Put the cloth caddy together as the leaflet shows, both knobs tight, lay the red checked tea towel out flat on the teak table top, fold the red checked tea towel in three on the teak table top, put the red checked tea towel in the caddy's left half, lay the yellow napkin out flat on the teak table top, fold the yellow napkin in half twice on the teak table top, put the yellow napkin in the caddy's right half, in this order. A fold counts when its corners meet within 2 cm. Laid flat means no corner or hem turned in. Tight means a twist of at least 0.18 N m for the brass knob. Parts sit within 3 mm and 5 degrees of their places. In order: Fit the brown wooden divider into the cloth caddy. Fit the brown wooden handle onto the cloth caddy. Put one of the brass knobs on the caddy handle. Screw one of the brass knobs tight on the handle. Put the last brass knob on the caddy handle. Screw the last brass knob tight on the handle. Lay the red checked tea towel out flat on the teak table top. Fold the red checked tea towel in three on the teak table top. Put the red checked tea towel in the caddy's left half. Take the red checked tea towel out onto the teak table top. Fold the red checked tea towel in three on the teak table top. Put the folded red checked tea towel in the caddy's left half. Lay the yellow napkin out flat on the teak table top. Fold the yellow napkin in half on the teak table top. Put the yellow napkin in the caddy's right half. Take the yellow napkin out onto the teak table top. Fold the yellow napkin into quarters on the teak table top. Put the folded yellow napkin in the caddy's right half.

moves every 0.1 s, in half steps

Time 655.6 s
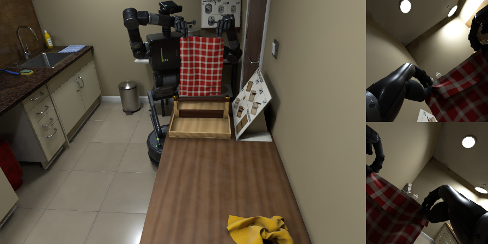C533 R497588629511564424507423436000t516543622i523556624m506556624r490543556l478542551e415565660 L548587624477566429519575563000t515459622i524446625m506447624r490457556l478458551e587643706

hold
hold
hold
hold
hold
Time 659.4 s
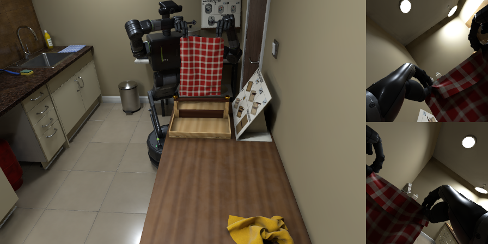C533 R497588629511564424507423436000t516543622i523556624m506556624r490543556l478542551e420579646 L548587624477566429519575563000t515459622i524446625m506447624r490457556l478458551e587643706

hold
R489498499500498500500 L491498504500496500500
R483500493500494500500e471500499 L484498505500494500500
R474500489498490499500 L474500507500490500500
R469500486498486499500 L464500508498486499500
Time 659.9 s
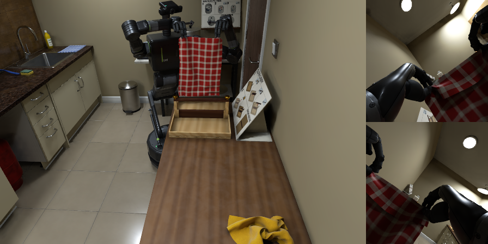C533 R494588627514564424510423437000t516543622i523556624m506556624r490543556l478542551e415579646 L545588625480566428516575564000t515459622i524446625m506447624r490457556l478458551e586643705

R466500482498482499500 L459500510498484499500
R463502481500482500500 L458502512498482499500
R462502478498480499500 L457502514500482500500
R462502478498480499500e422530493 L457500514500480500500
R462502478498480499500 L455500513498480499500
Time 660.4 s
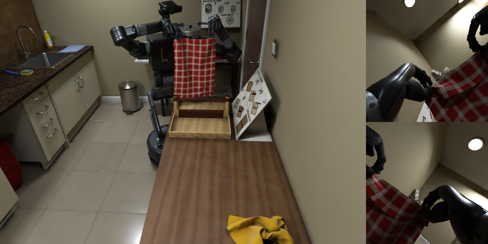C533 R486589621526563427520422440000t516543622i523556624m506556624r490543556l478542551e398586642 L535588628492565425506576565000t515459622i524446625m506447624r490457556l478458551e584641701

R461500480498482499500 L456500511498482499500
R461502480498482499500 L456502511498482499500
R463502481500482500500 L460502513500482500500
R466500482501482498500 L461502514498482499500
R470500484499484497500 L467500512498484499500
